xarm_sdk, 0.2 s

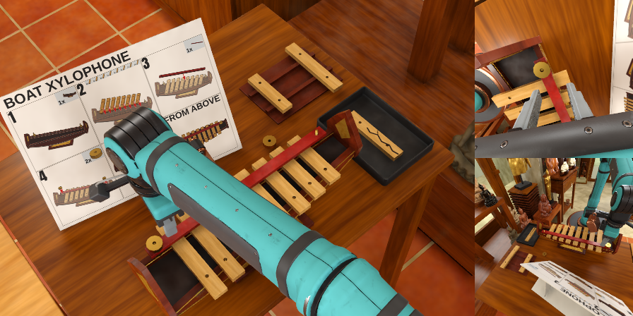R 720 187 174, -1 0 -100, 100 2 -1, 42. Camera 160 292 1140, 52 -24 -82, -49 -87 -5
arm.set_servo_cartesian([720.3, 186.9, 173.8, -179.5, 0.0, 91.4])
arm.set_gripper_position(325)

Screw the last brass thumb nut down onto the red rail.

arm.set_servo_cartesian([737.4, 151.5, 174.9, -179.7, 0.0, 119.8])
